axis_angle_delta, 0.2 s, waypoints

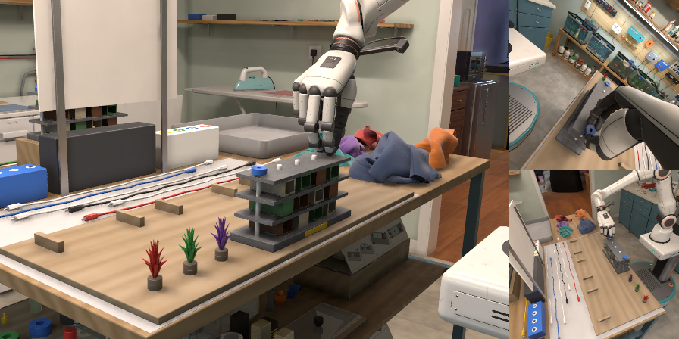R 523 -70 1013, 1 0 -100, -4 100 0, 17, tips 21 47 176, 34 87 178, 9 84 176, -14 57 90, -30 56 81. Base. Camera -74 975 1233, 59 -78 -23, -79 -61 3

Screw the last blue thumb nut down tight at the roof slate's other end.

position: 0.0 0.1 0.0; rotation: 0.09 0.33 -0.94 1.6; gripper: 0.2; thumb: 0.2 1.6 -0.4; index: -0.2 -1.0 -0.3; middle: 0.0 -0.4 -0.1; ring: 0.0 0.0 -0.4; little: 0.1 0.1 -0.3
base: 0.0 0.0 0.0
